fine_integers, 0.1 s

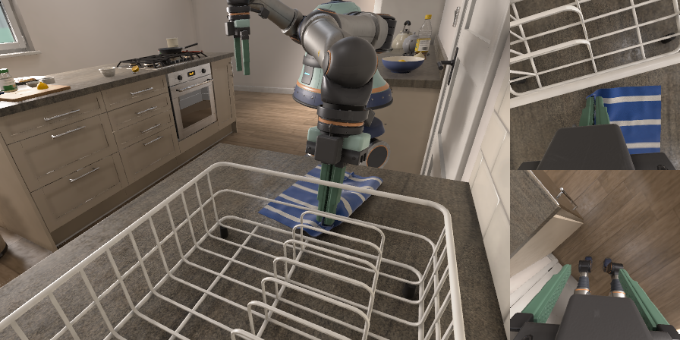R 404 74 1093, 0 0 -100, 0 -100 0, 80. L 441 667 949, 15 10 -98, 57 -82 0, 2. Camera 650 995 1236, -24 -85 -47, -95 30 -5
40421,7399,109280,-31413,11,-7,8000,44111,66703,94874,-29345,-9238,-2640,230

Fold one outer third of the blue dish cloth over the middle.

40419,7391,109272,-31412,11,-5,8000,44896,66431,93903,-29116,-9909,-2655,0
